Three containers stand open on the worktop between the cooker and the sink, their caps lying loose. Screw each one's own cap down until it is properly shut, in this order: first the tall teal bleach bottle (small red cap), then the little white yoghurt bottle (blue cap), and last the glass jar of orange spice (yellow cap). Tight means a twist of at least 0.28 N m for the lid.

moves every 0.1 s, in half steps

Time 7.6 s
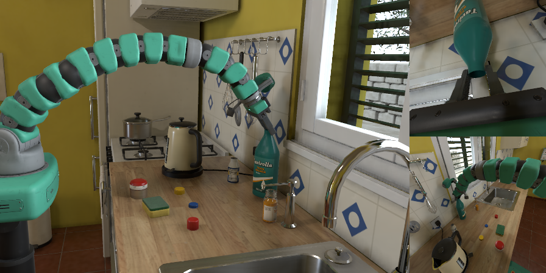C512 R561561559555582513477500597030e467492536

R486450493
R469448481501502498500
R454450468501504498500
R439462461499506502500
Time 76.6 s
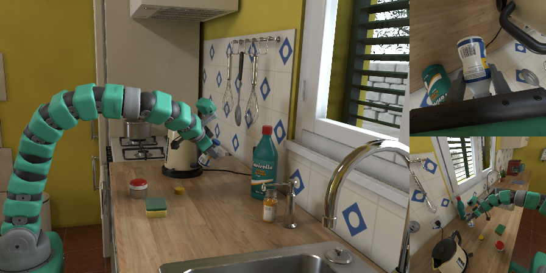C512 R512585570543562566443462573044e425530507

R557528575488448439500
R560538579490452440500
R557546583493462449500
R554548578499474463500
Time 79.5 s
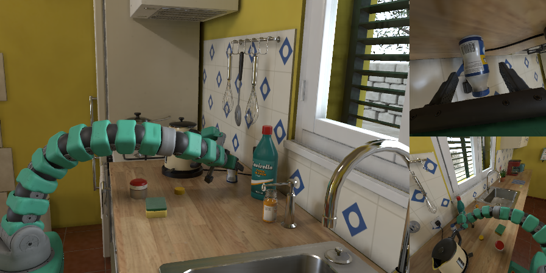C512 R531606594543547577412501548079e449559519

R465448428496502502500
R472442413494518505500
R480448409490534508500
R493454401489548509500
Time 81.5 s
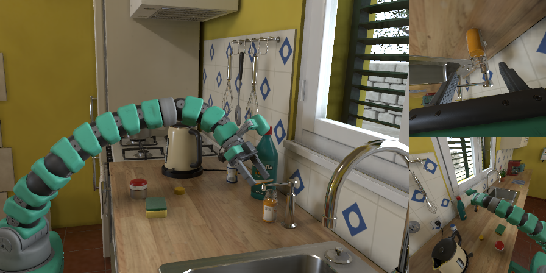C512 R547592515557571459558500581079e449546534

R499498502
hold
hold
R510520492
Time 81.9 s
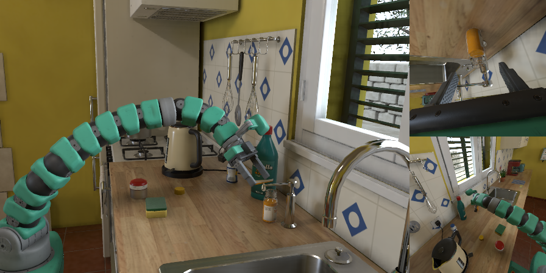C512 R547592515558570459558500581079e449546534

R522544486
R528556483
R526548484
R527544482
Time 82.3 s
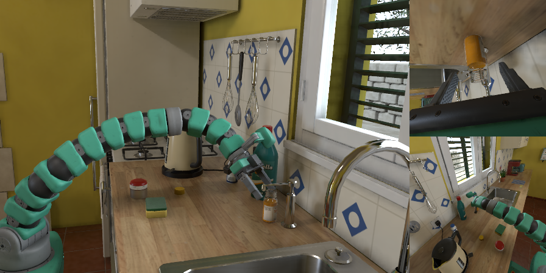C512 R553603511557571458558500581079e455553531

R527538482
R520528485
R511514491
R503502495
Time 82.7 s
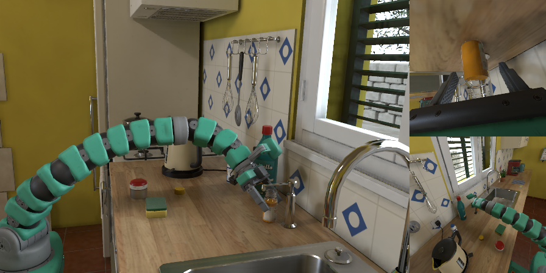C512 R558610508558570459558500581079e459558529

hold
R498496499500500500460
R500496500500500500460
R500496500500500500460
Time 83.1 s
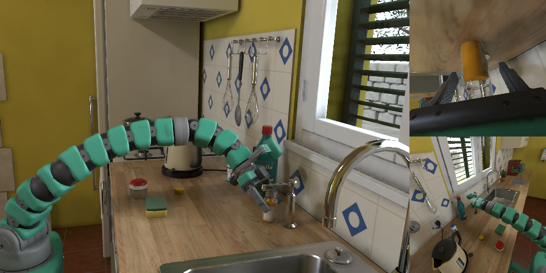C512 R558611508558570459558500581070e460559528

R497496501500500500460
R497498501500500500460
R498498499500500500490
R498496499500500500490
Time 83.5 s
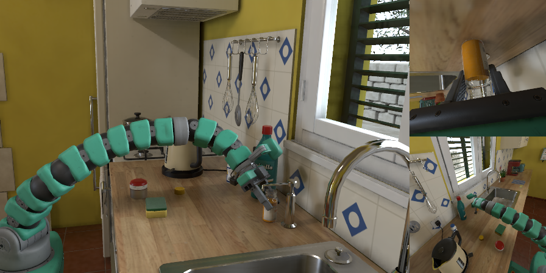C512 R558610508558570459558500581042e459559529

R497484501500500500490
R492470504
R479464510
R463466516
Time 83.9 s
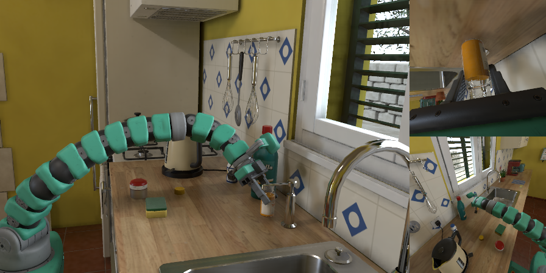C512 R555605510558570459558500581042e457555529

R442462518500498500500
R423462518499496502500
R414458516499494502500
R412464515501492503500
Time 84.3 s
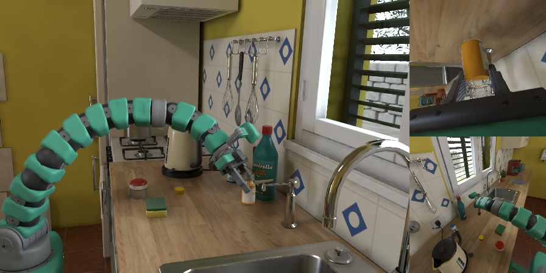C512 R539598513561569461554500584042e441543536

R412468512501490503500
R409474509501488503500
R409476509501486503500
R409480509499484504500
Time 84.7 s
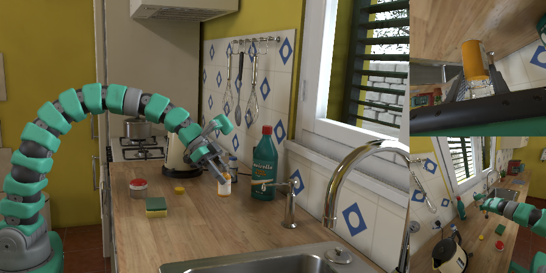C512 R520592516565569468545499589042e421532539

R409482509499484504500
R408484507501484503500
R408488507501482503500
R406494506499482504500
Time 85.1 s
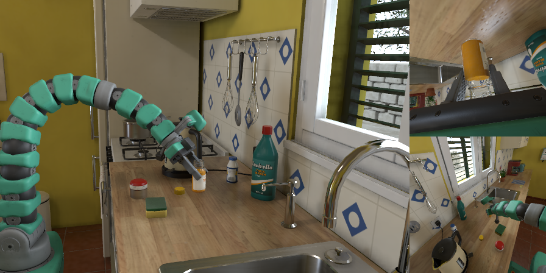C512 R500589517568569477532500595042e400525535

R408494507501482503500
R409500509501482503500
R406510506499482504500
R413514506499484504500
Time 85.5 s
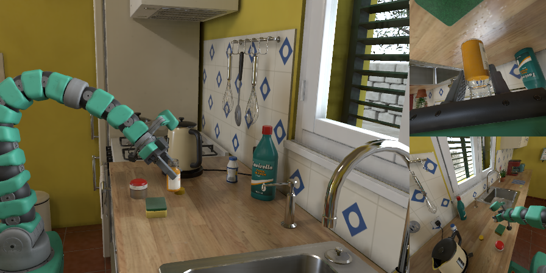C512 R480591519571569486519500598042e379522528

R422526505501488503500
R436536505501492503500
R461536505
R479532503
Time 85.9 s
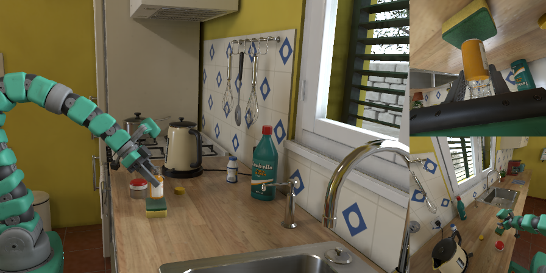C512 R468598520571569489515500599042e368524526

R493524500501500503500
R497514501
R500510500
R500506500
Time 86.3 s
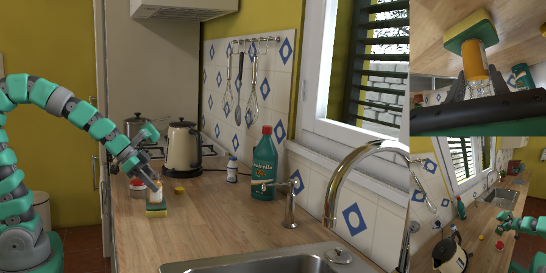C512 R468602520570570489515500599042e369525526

hold
R498498499500500500540
R498498499500500500540
R500498500500500500540
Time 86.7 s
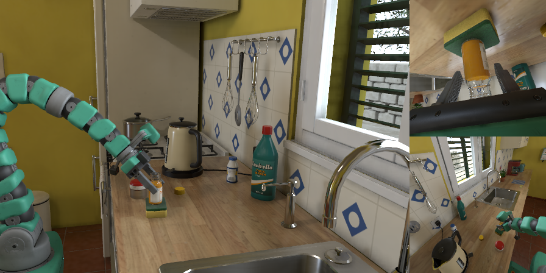C512 R468602519570570489515500599077e369525526

R500498500500500500531
hold
hold
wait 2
R489478502
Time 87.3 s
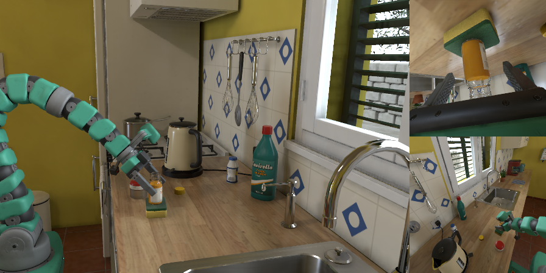C512 R468602519570570489515500599093e369525526

R477454509
R470430519
R474416531498498503500
R483414549490488510500e480470494
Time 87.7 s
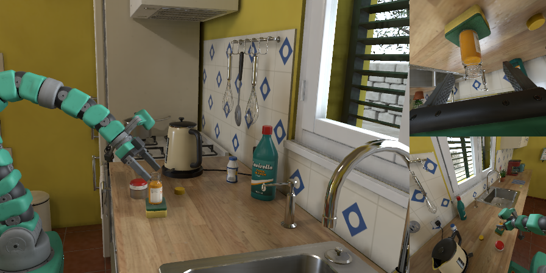C512 R462589524570571490514501599093e359521525

R497428565479476520500e516466494
R511450573471462529500
R523470573466452535467
R532490570469446539500
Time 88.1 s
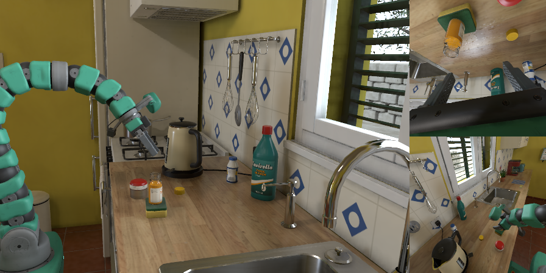C512 R463577538557582491486521597093e369514524

R533506566471442539500
R534518560475440536500
R537526556479440534500
R536538551484438535500
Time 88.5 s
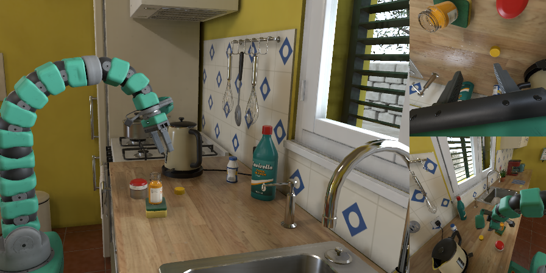C512 R471581552535593495440527575060e394514526

R533548547485436536500
R533558540489436534500
R531570536493436532500
R524578526497444529500
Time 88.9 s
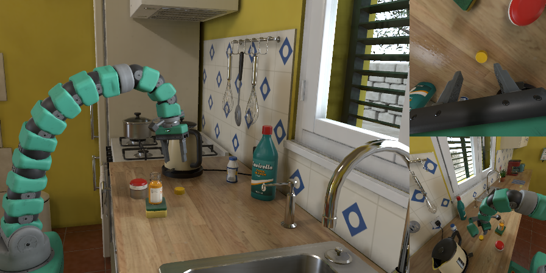C512 R478593560512599498407512535060e417522532

R518578517499454523500
R509568508501472513500
R503546502502490504500
R498522499
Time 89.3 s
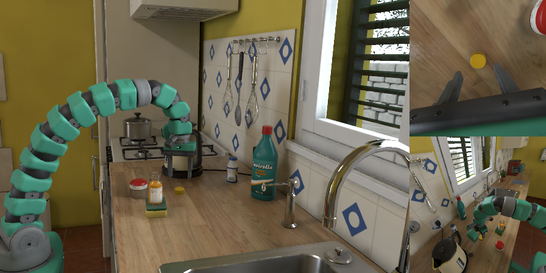C512 R480608563500600500401500513060e428531534

hold
hold
hold
R500516500
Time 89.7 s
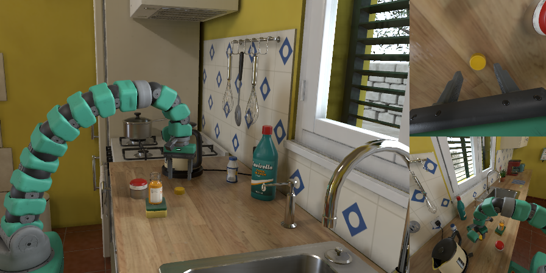C512 R480609563500600500401500514060e428531534

R498534499
R498542499
R498540499
R499534502
